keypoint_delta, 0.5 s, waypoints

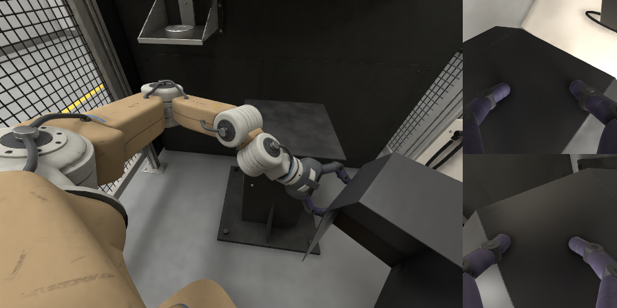R 398 386 83, -6 26 96, -42 87 -27, 66, tips 0 -42 146, 0 41 146. L 247 385 253, 83 56 -1, 49 -70 52, 68, tips 0 42 146, 0 -42 147. Head 53 44. Camera 864, 0 70 72, 100 1 0

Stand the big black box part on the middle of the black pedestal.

R505420514498499500501492504t500500501i500499502 L527418501506493490499500488t500502500i500501501 E500500
